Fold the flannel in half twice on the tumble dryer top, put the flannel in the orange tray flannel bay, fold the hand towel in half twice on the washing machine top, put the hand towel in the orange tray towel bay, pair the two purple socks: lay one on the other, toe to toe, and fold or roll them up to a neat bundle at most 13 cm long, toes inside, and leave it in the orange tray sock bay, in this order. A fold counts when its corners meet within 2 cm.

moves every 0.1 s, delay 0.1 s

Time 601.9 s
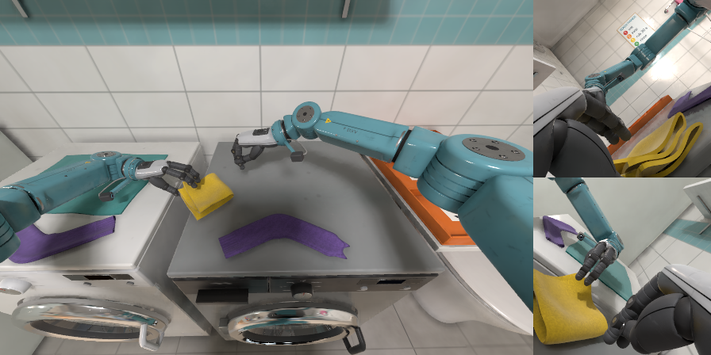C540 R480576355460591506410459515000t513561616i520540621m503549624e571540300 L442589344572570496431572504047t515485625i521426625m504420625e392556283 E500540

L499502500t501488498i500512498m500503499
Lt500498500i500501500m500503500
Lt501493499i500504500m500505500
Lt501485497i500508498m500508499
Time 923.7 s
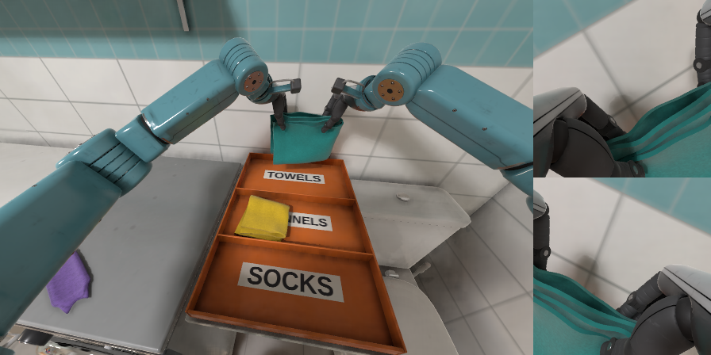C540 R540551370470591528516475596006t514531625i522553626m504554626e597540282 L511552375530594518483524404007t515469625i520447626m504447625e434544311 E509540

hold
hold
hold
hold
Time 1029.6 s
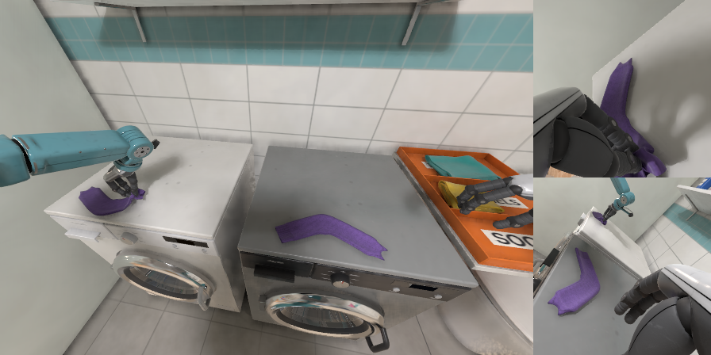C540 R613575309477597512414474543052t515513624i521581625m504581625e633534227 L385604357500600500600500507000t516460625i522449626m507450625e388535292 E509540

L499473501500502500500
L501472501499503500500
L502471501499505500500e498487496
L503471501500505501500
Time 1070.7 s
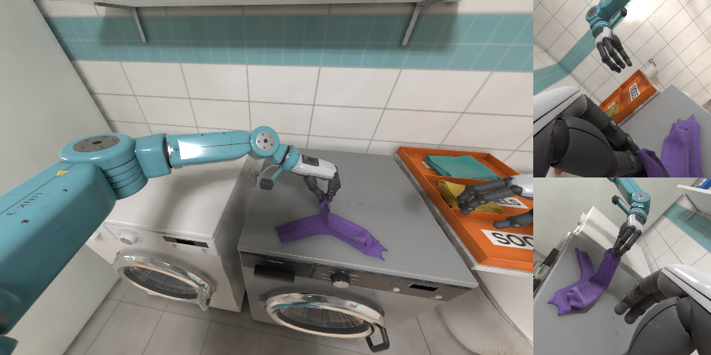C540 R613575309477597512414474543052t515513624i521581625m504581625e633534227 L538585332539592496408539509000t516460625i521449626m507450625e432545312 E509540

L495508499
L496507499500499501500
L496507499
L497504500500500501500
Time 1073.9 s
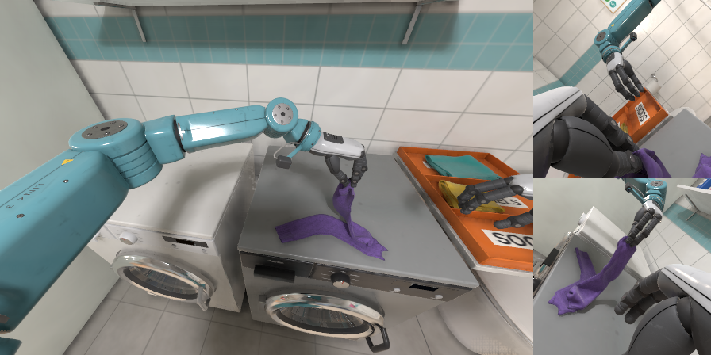C540 R613575309477597512414474543052t515513624i521581625m504581625e633534227 L549568329542590493411543515000t516460625i521449626m507450625e442539312 E509540

L508488498500501499500
L507488499500502499500e508493499
L507488499499502499500
L507489498499501499500
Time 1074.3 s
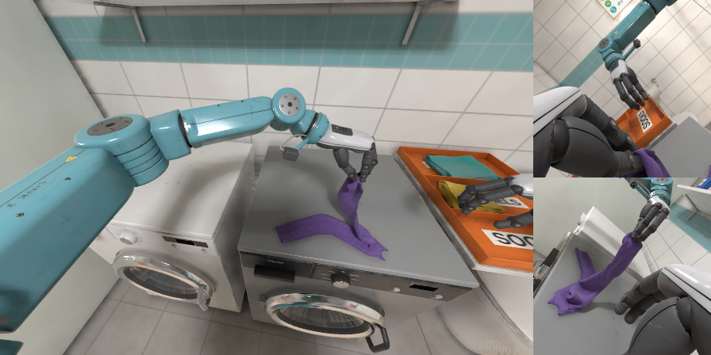C540 R613575309477597512414474543052t515513624i521581625m504581625e633534227 L552562328543590492412544517000t516460625i521449626m507450625e445536312 E509540

L508489497500501499500
L508488497500501499500
L508488498500501499500
L508488498500501499500
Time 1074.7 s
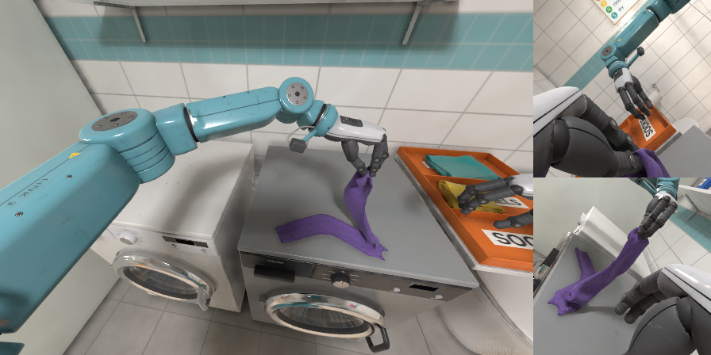C540 R613575309477597512414474543052t515513624i521581625m504581625e633534227 L555558327545589491413545518000t516460625i521449626m507450625e449534311 E509540

L507489497
L508489497500500499500
L509488498500501499500
L509488498500501499500
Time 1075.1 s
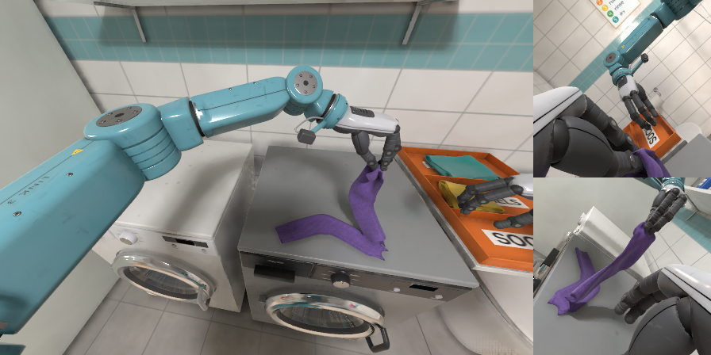C540 R613575309477597512414474543052t515513624i521581625m504581625e633534227 L559553326545589490413546519000t516460625i521449626m507450625e453532310 E509540

L508489497
L508490497500501499500
L509490498
L510491498500501499500
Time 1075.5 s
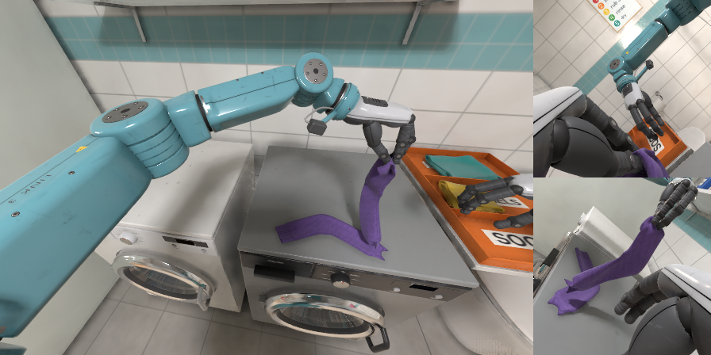C540 R613575309477597512414474543052t515513624i521581625m504581625e633534227 L562548325546588489414547520000t516460625i521449626m507450625e457531309 E509540

L511493497
L511495496500500499500e511495496
L512496496500500498500
L512497497
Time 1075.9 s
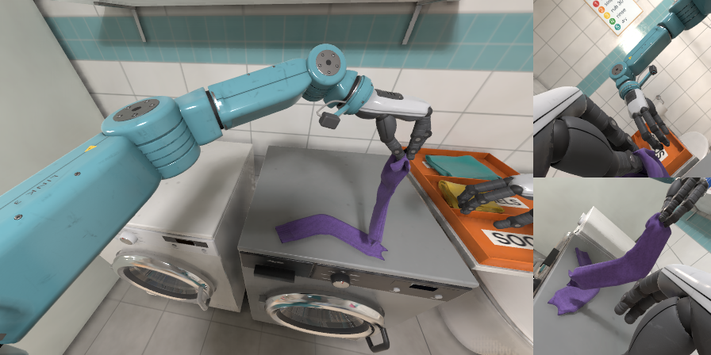C540 R613576309477597512414474543052t515513624i521581625m504581625e633534227 L567546324547587489415549521000t516460625i521449626m507450625e461530308 E509540

L513499497
L512498497
L510497496500500499500
L508498497
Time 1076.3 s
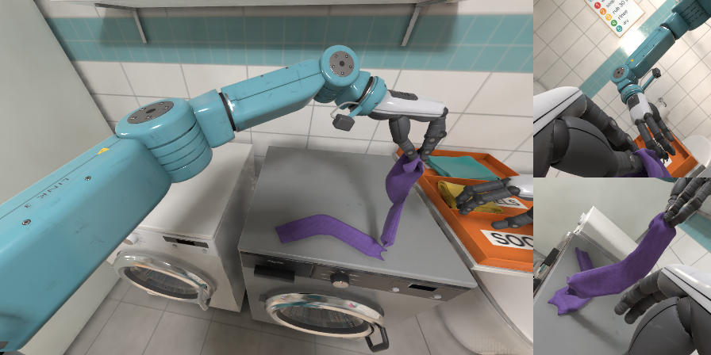C540 R613576309477597512414474543052t515513624i521581625m504581625e633534228 L572545322548587489415549521000t516460625i521449626m507450625e467530306 E509540

L506500498
hold
hold
hold
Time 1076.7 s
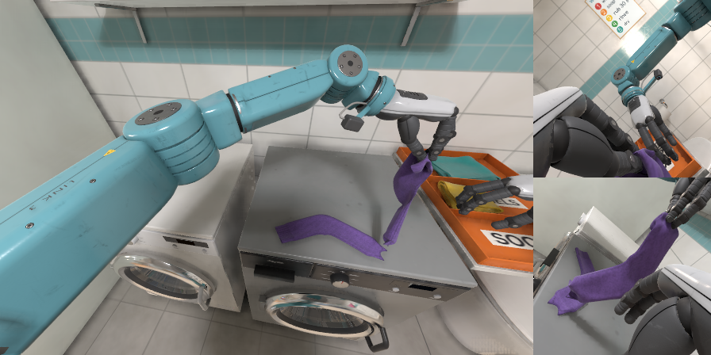C540 R613576309477597512414474543052t515513624i521581625m504581625e633534228 L574545322549587489416550521000t516460625i521449626m507450625e468530305 E509540

hold
hold
hold
hold
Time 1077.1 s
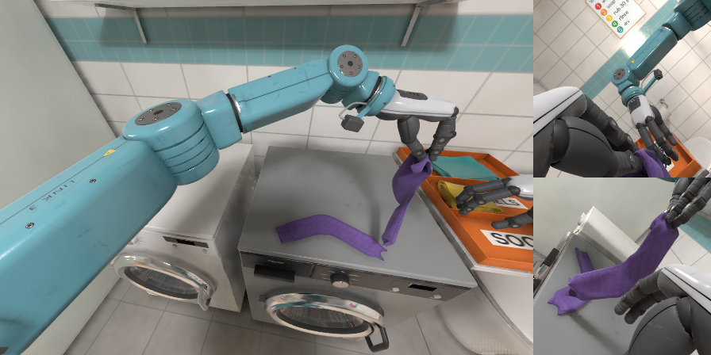C540 R613576309477597512414474543052t515513624i521581625m504581625e633534228 L574545322549587489416550521000t516460625i521449626m507450625e468530306 E509540

hold
hold
hold
hold
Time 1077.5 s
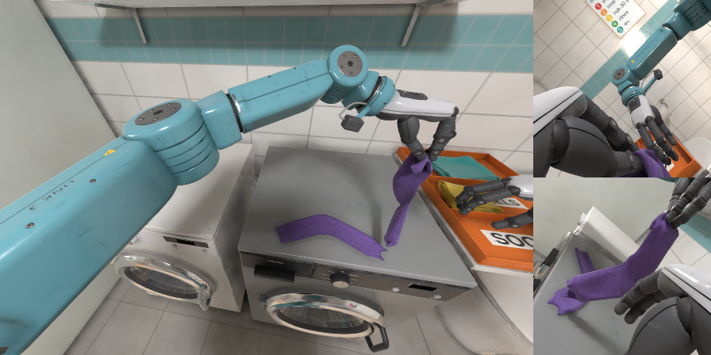C540 R613576309477597512414474543052t515513624i521581625m504581625e633534228 L574545322549587489416550521000t516460625i521449626m507450625e468530306 E509540

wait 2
L501500500
L502501501
L503502501
L503502501499500500500
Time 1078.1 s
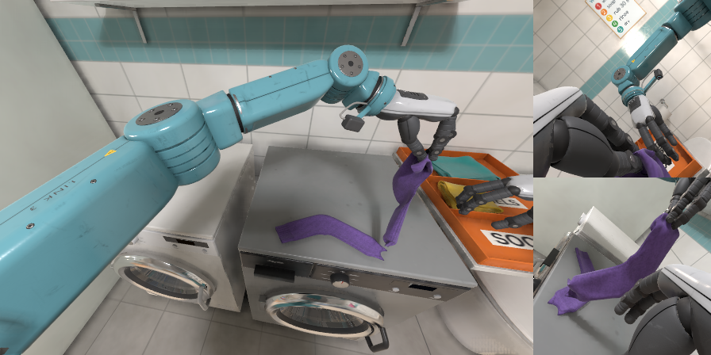C540 R613576309477597512414474543052t515513624i521581625m504581625e633534228 L575545322549587489416550520000t516460625i521449626m507450625e469531305 E509540

L504503502
L504504503
L505505502500500499500
L505505502
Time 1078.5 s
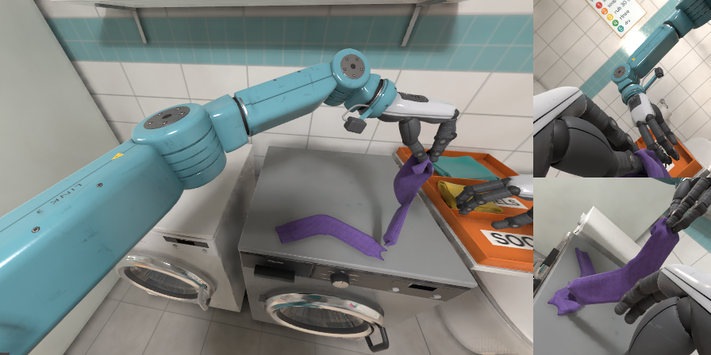C540 R613576309477597512414474543052t515513624i521581625m504581625e633534228 L576547323549586488416550520000t516460625i521449626m507450625e472532304 E509540

L504505502
L504504501
L502505501
L501506500
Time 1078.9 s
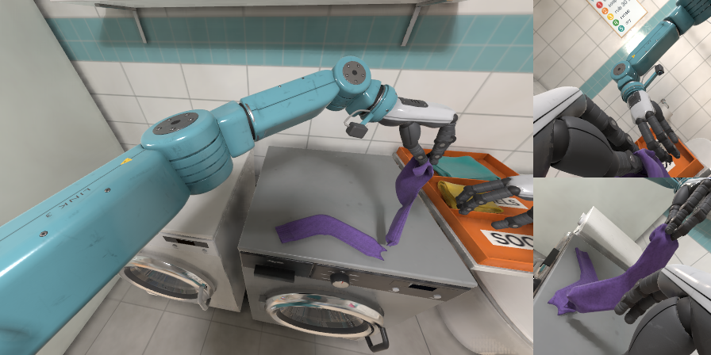C540 R613576309477597512414474543052t515513624i521581625m504581625e633534228 L578549323549586488416551520000t516460625i521449626m507450625e474533303 E509540

L500507500
L499507501
L499506501
L498506501
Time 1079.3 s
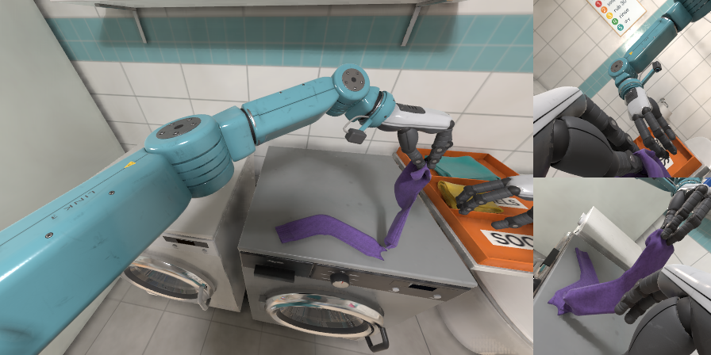C540 R613576309477597512414474543052t515513624i521581625m504581625e633534228 L578552324549586488416551520000t516460625i521449626m507450625e473535304 E509540

L497505500
L496504500
L495502501
L493501501
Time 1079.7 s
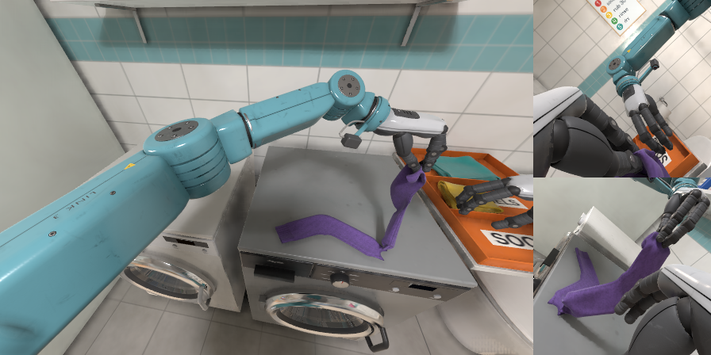C540 R613576309477597512414474543052t515513624i521581625m504581625e633534228 L577553324550586488416551520000t516460625i521449626m507450625e471536305 E509540

L493500501e491496504
L493500501
L493500502
L494501501500500501500
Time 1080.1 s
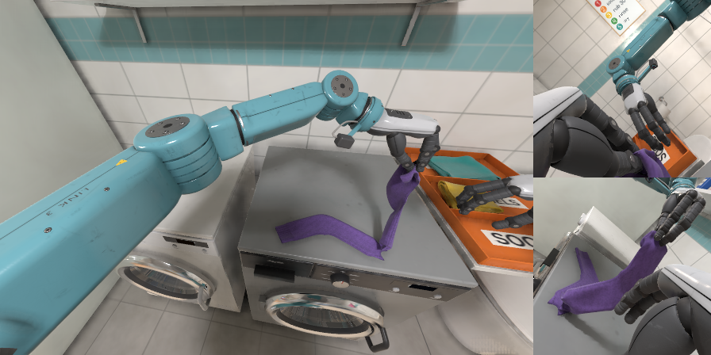C540 R613576309477597512414474543052t515513624i521581625m504581625e633534227 L574553324550586488416551520000t516460625i521449626m507450625e467535307 E509540

L494501501
L494500501
L493500501
L493500501500499500500
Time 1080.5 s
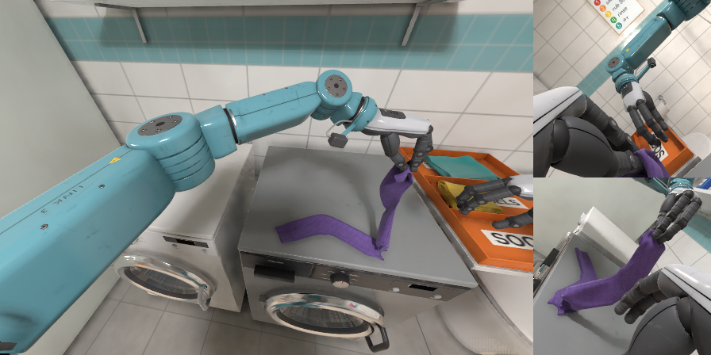C540 R613576309477597512414474543052t515513624i521581625m504581625e633534227 L571554325549587489416550520000t516460625i521449626m507450625e464535308 E509540

L494501501
L494501502500499501500
L494501502
L494501501
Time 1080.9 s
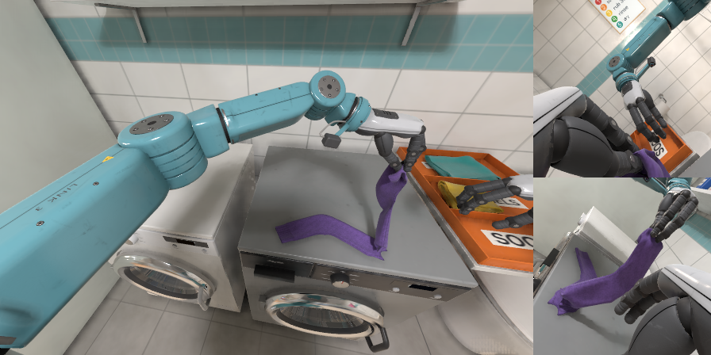C540 R613576309477597512414474543052t515513624i521581625m504581625e633534227 L568554325548587489415549518000t516460625i521449626m507450625e461535309 E509540

L494502500500499501500
L494503500
L494503500
L494503501500499500500
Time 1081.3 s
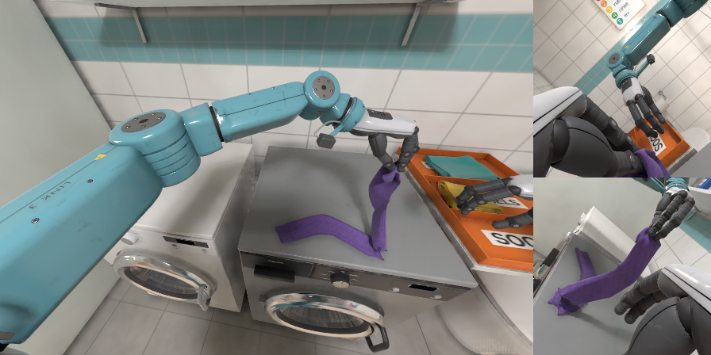C540 R613576309477597512414474543052t515513624i521581625m504581625e633534227 L566555325548587490414549518000t516460625i521449626m507450625e458535310 E509540

L494503501
L495503501500499501500
L495504501
L494503502
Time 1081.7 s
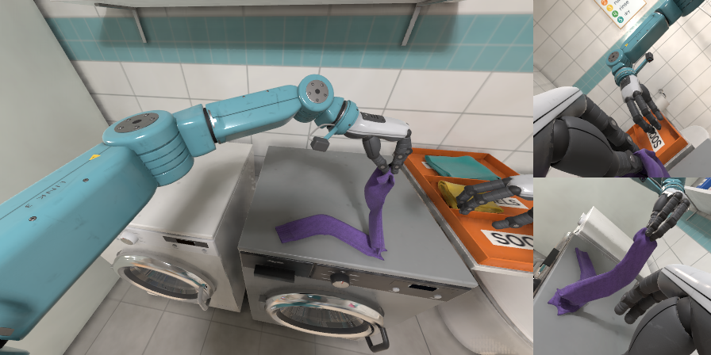C540 R613576309477597512414474543052t515513624i521581625m504581625e633534227 L564556326547588490414548516000t516460625i521449626m507450625e455535310 E509540

L494504502
L494504501500499501500
L494504501
L494503501
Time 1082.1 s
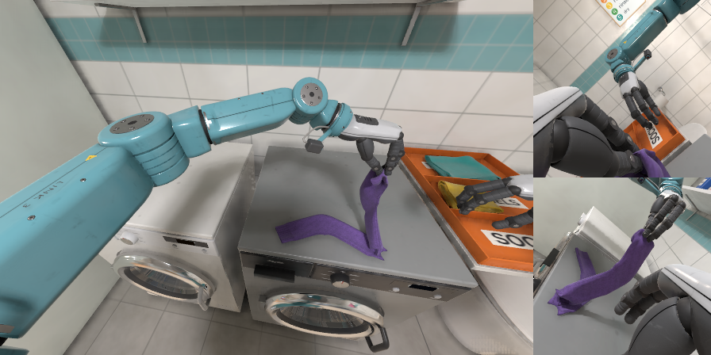C540 R613576309477597512414474543052t515513624i521581625m504581625e633534227 L561558327546588491413547515000t516460625i521449626m507450625e452536311 E509540

L495503500
L496503500
L497503500500499500500
L498502500
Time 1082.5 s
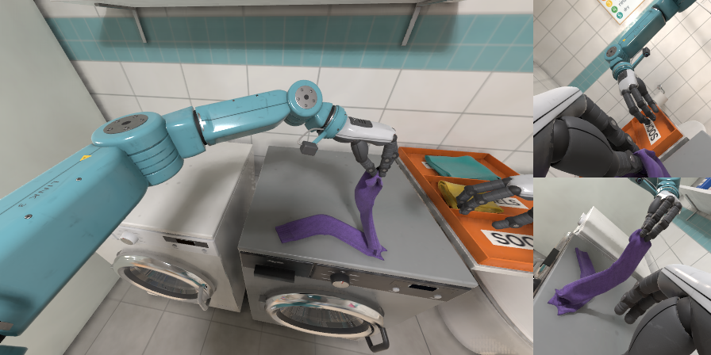C540 R613576309477597512414474543052t515513624i521581625m504581625e633534227 L559559327546588491413547515000t516460625i521449626m507450625e450536311 E509540

L499501500
hold
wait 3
L499501501
L497502501
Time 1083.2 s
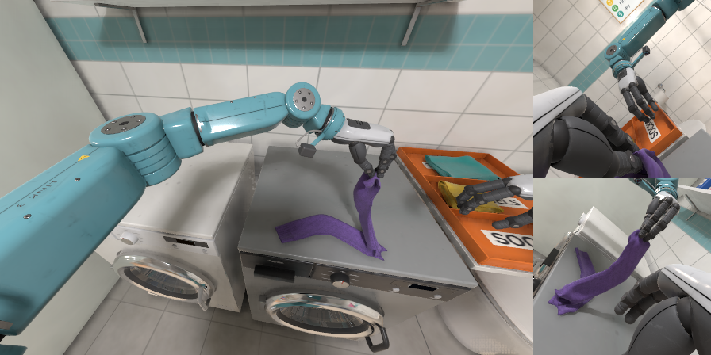C540 R613576309477597512414474543052t515513624i521581625m504581625e633534227 L558560327546588491413547515000t516460625i521449626m507450625e450537311 E509540

L495504501501500501500
L494505502e494497501
L493506502
L492507503500499500500
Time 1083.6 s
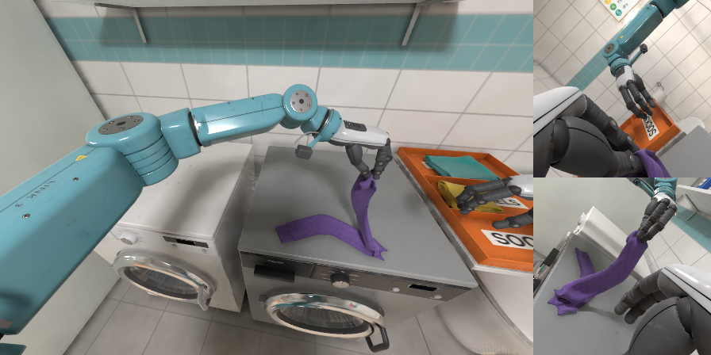C540 R613575309477597512414474543052t515513624i521581625m504581625e633534227 L556561327546589492413546515000t516460625i521449626m507450625e447536312 E509540

L492508503
L492508503500499501500
L493508503
L493508503
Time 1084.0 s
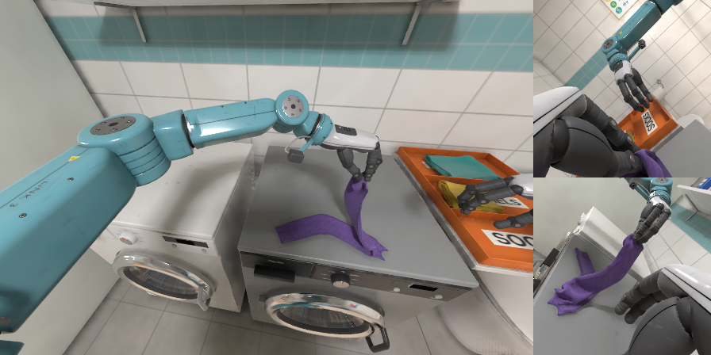C540 R613575309477597512414474543052t515513624i521581625m504581625e633534227 L553564328545589493412546514000t516460625i521449626m507450625e444537312 E509540

L492508502500500501500
L492508501
L492509501501499501500
L492509502
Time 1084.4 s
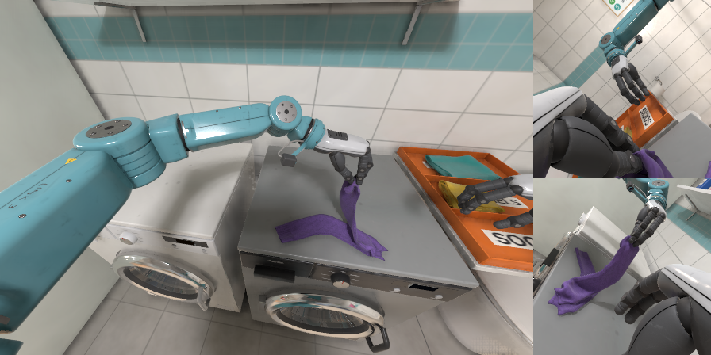C540 R613575309477597512414474543052t515513624i521581625m504581625e633534227 L550568329544589493412545514000t516460625i521449626m507450625e441539312 E509540

L492508502500499501500
L493508501
L493509501500499501500
L493509501
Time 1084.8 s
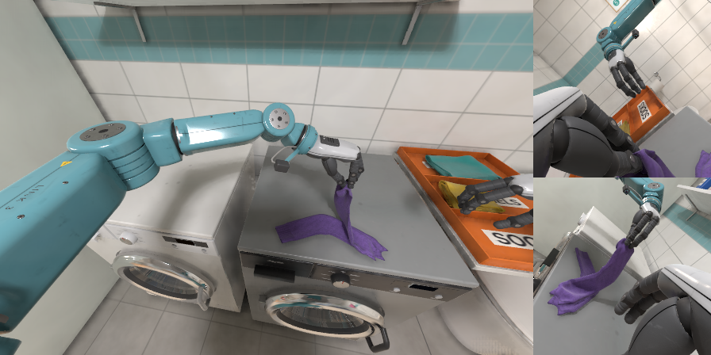C540 R613575309477597512414474543052t515513624i521581625m504581625e633534227 L546571330543590494411544512000t516460625i521449626m507450625e438541312 E509540

L493508501500499501500
L493508501
L493509502500499501500
L494510502
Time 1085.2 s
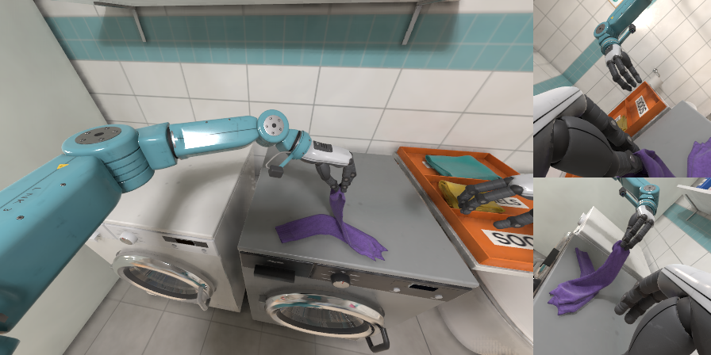C540 R613575309477597512414474543052t515513624i521581625m504581625e633534227 L543575330542590495410543511000t516460625i521449626m507450625e435542312 E509540

L494510501500499501500e495499499
L493509500500499502500
L493508500
L494510501500499501500
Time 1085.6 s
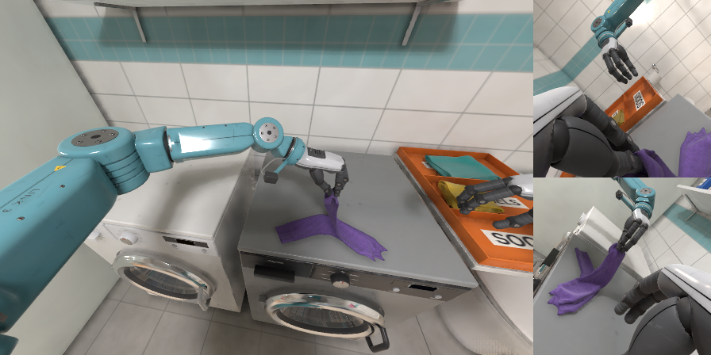C540 R613576309477597512414474543052t515513624i521581625m504581625e633534228 L540579331541591496409541510000t516460625i521449626m507450625e433543312 E509540

L494510501500498501500
L493509501
L493509500501499502500
L494509500
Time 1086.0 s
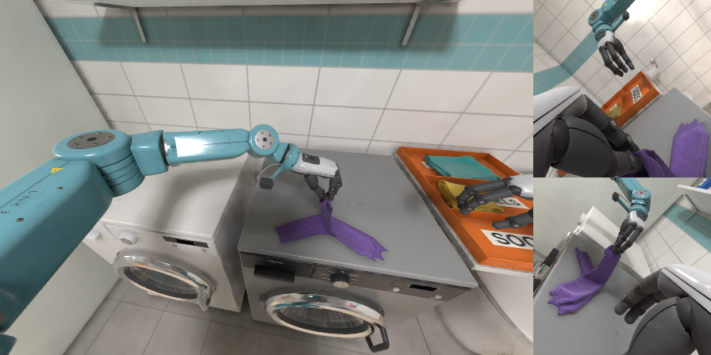C540 R613576309477597512414474543052t515513624i521581625m504581625e633534227 L538584331540592497409540508000t516460625i521449626m507450625e430544312 E509540

L494509499500499501500
L493509499500499501500
L494509500500499501500
L496508500500499501500
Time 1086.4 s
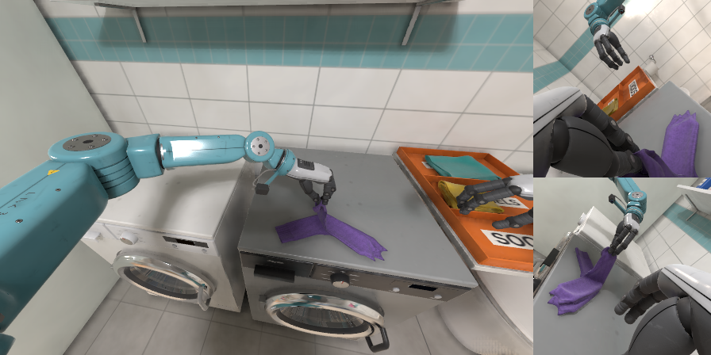C540 R613576309477597512414474543052t515513624i521581625m504581625e633534227 L535587331538593498408538507000t516460625i521449626m507450625e428545311 E509540

L497506500
L497504500
hold
L499501500
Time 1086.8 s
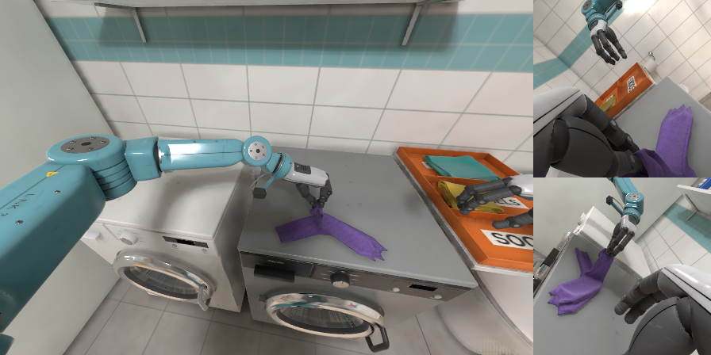C540 R613576309477597512414474543052t515513624i521581625m504581625e633534227 L534590331537593498407537506000t516460625i521449626m507450625e427546311 E509540

hold
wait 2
L499500500500499501500
L498501500
L496503500
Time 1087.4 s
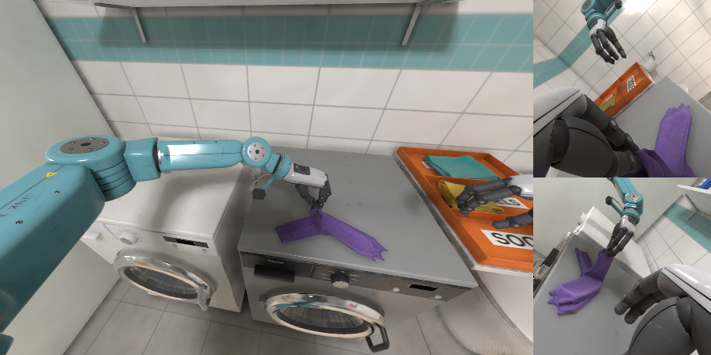C540 R613576309477597512414474543052t515513624i521581625m504581625e633534227 L533590331537593498407537506000t516460625i521449626m507450625e427545311 E509540

L495506499500499500500
L494507498500498501500
L493507497500498501500
L492507498500498501500
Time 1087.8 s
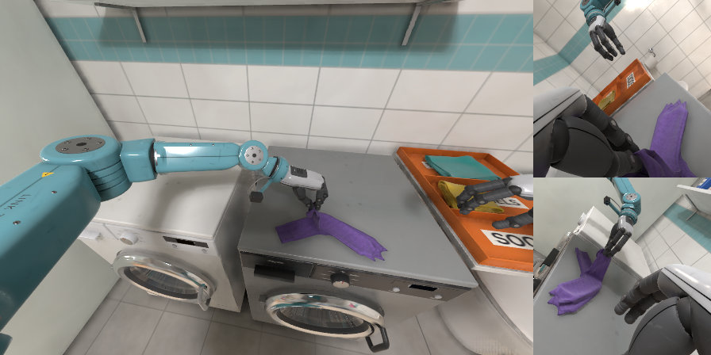C540 R613576309477597512414474543052t515513624i521581625m504581625e633534227 L531593331536593499407536504000t516460625i521449626m507450625e424545311 E509540

L492508498499498501500
L493508499500498501500e496496499
L494508499500498501500
L494507500500498501500
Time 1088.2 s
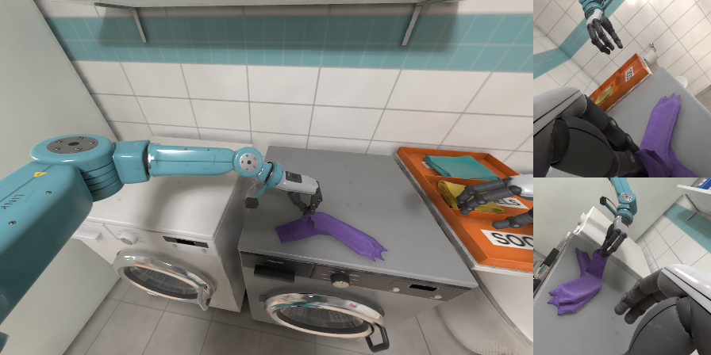C540 R613576309477597512414474543052t515513624i521581625m504581625e633534227 L528596330535594500406535501000t516460625i521449626m507450625e422544310 E509540

L494508499500498501500
L494507498500498501500
L493507497500498502500
L493507498500498502500
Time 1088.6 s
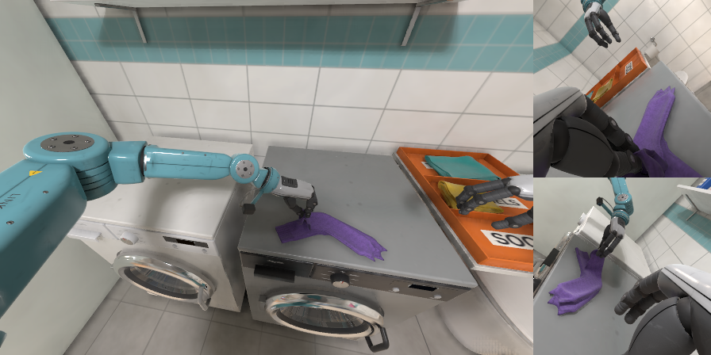C540 R613576309477597512414474543052t515513624i521581625m504581625e633534228 L525599330533594501406533498000t516460625i521449626m507450625e420543310 E509540

L494507498500498502500
L494507498500498502500
L493508497499498502500
L494508497500497502500
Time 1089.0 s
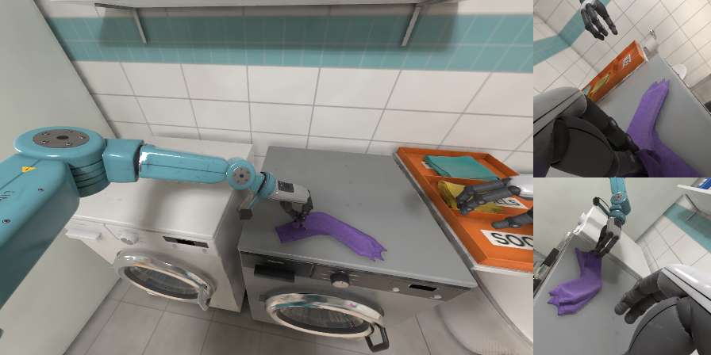C540 R613576309477597512414474543052t515513624i521581625m504581625e633534228 L522602329530595502405530495000t516460625i521449626m507450625e419541310 E509540

L494509497500497502500
L495509497500498502500e504487501
L495509497500498503500
L496507498500498503500
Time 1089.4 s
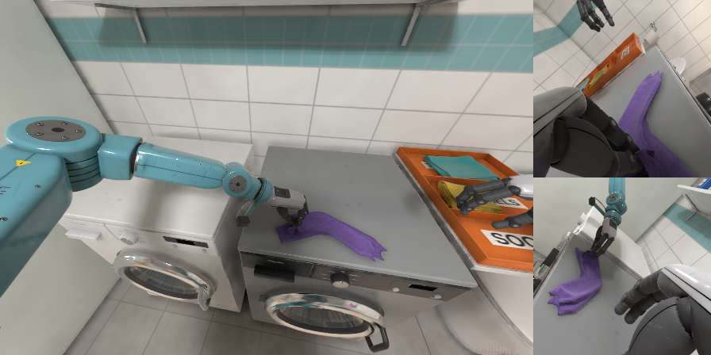C540 R613575309477597512414474543052t515513624i521581625m504581625e633534227 L519606327528596503404528492000t516460625i521449626m507450625e421534310 E509540

L497505498500499503500
L498505498499499502500
L499505498499499502500
L500503499500499501500
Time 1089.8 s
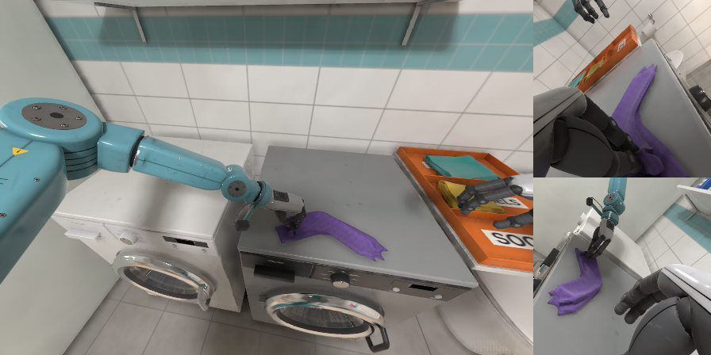C540 R613575309477597512414474543052t515513624i521581625m504581625e633534227 L518608326524597502404524489000t516460625i521449626m507450625e424531310 E509540

L500500500
hold
hold
hold
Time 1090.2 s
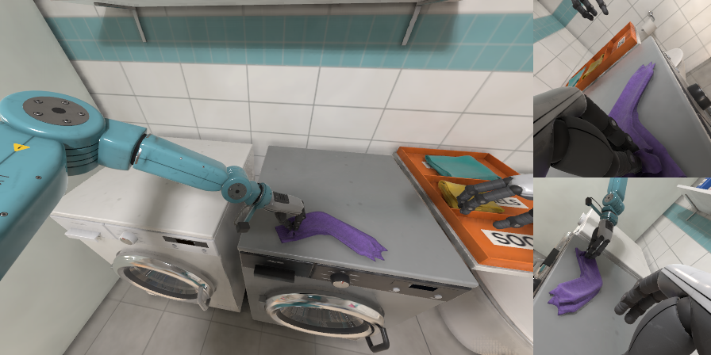C540 R613575309477597512414474543052t515513624i521581625m504581625e633534227 L518609326524597503403524489000t516460625i521449626m507450625e424530310 E509540

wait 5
L499500500500500501500t503465482i497523488m498510494
L498500500500500502500t501480491i499510495m498500497
L498501499499499504500t499506499i500487501m498484501
L497501499499499505500t499522500i499478500m500479501
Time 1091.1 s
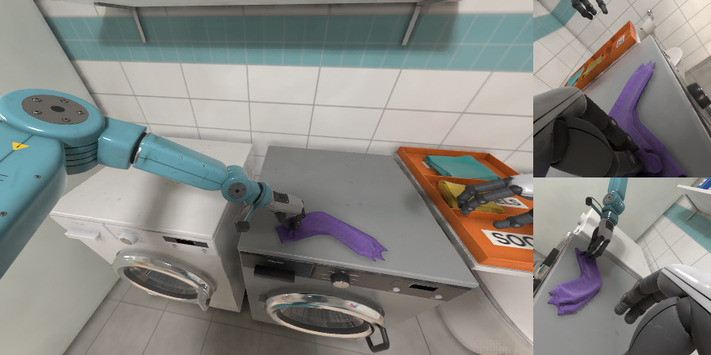C540 R613575309477597512414474543052t515513624i521581625m504581625e633534227 L517609326522598503403522489000t516460625i522448626m504449624e426528310 E509540

L497501499500499505500t499525500i499478500m500481501
L495501499499499505500t500519500i499484499m500486500
L495501499499499505500t500507499i500494499
L495501499499499505500t500501500m500496500
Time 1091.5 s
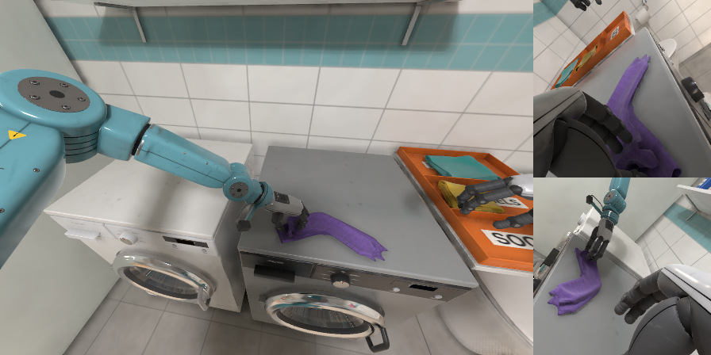C540 R613575309477597512414474543052t515513624i521581625m504581625e633534227 L515609326514599502402514487041t515482625i521425626m504427625e429523309 E509540

L496500499500499505500
L496500499500499505500
L497500500500500504500
L498501500499500503500
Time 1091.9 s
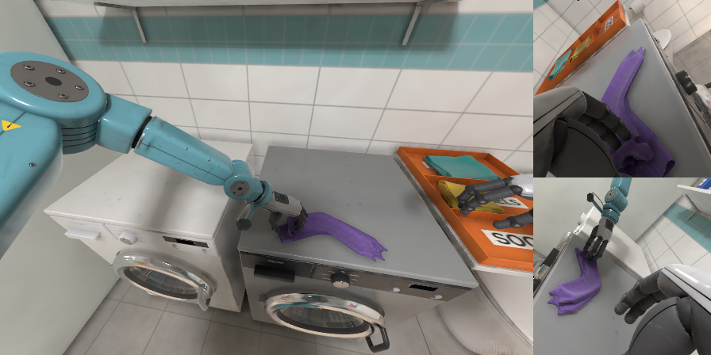C540 R613575309477597512414474543052t515513624i521581625m504581625e633534227 L513609325507600501401507486042t515482625i521425625m504425625e432519308 E509540

hold
hold
hold
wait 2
L499498498
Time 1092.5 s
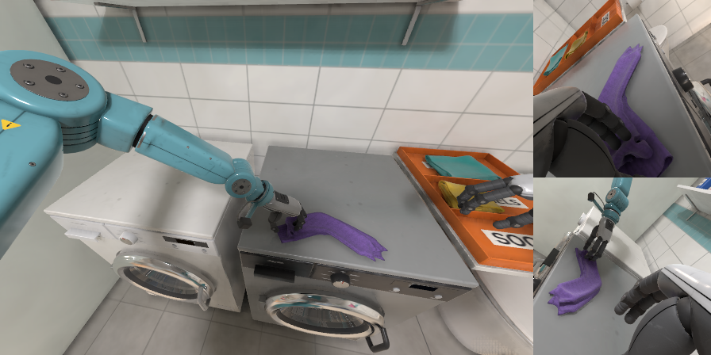C540 R613575309477597512414474543052t515513624i521581625m504581625e633534227 L513610325505600501401506486042t515482625i521425625m504425625e432519308 E509540

L498494497
L496489497
L494485498
L492482500
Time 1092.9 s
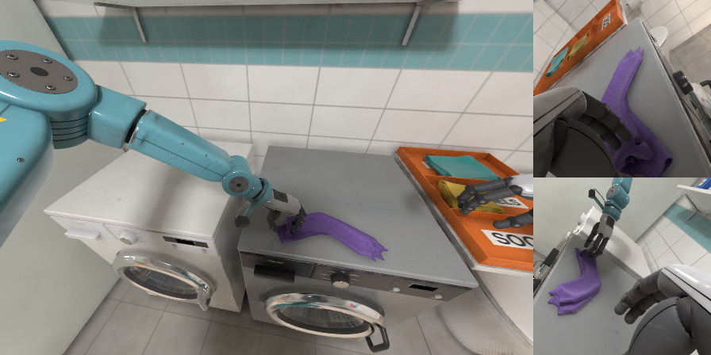C540 R613575309477597512414474543052t515513624i521581625m504581625e633534227 L511605324505600501401506486042t515482625i521425625m504425625e429516307 E509540

L490481502500501498500
L487482503500501496500
L484484504500501496500
L483484504500501497500
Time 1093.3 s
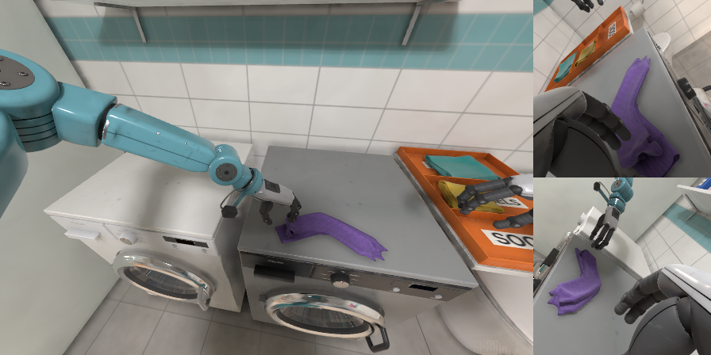C540 R613575309477597512414474543052t515513624i521581625m504581625e633534227 L506598326510600501401510487042t515482625i521425625m504425625e417518305 E509540

L483485503500501497500
L483486504501501497500
L483486504500501497500e476506491
L484487504500501497500
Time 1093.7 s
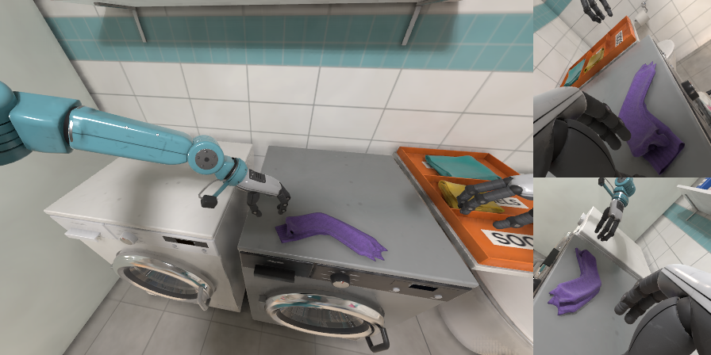C540 R613576309477597512414474543052t515513624i521581625m504581625e633534227 L499592327514599502402514488042t515482625i521425625m504425625e406521302 E509540

L487489503
L490493502500501499500
L494494502
L497497502500500499500
